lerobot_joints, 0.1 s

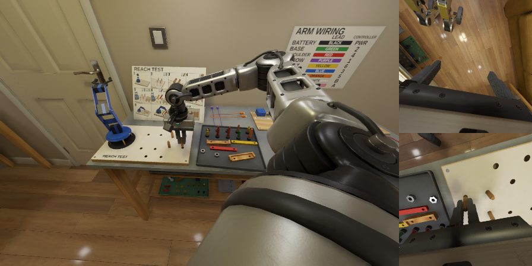R joints 103 62 -118 102 -87 73 -91, 433 -327 62, 0 0 -100, 78 62 0, 10. L joints 20 113 20 124 -46 109 -139, 236 327 343, 0 0 -100, 0 100 0, 110. Torso joints 372. Base. Head -48 40. Camera 97 -64 455, 51 -57 -64, -75 -67 0
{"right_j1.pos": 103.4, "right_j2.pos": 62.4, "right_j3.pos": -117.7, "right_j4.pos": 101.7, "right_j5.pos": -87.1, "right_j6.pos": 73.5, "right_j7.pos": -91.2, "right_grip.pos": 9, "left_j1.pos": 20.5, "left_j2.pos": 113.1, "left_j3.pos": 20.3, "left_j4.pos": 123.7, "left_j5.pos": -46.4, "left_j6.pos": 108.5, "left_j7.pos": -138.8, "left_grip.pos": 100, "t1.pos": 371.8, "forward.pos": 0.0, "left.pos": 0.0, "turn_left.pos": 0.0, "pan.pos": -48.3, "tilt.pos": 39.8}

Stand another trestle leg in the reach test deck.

{"right_j1.pos": 102.7, "right_j2.pos": 62.1, "right_j3.pos": -117.8, "right_j4.pos": 101.3, "right_j5.pos": -87.4, "right_j6.pos": 72.8, "right_j7.pos": -91.1, "right_grip.pos": 0, "left_j1.pos": 20.4, "left_j2.pos": 113.1, "left_j3.pos": 20.3, "left_j4.pos": 123.7, "left_j5.pos": -46.4, "left_j6.pos": 108.5, "left_j7.pos": -138.8, "left_grip.pos": 100, "t1.pos": 371.7, "forward.pos": 0.0, "left.pos": 0.0, "turn_left.pos": 0.0, "pan.pos": -48.2, "tilt.pos": 39.8}
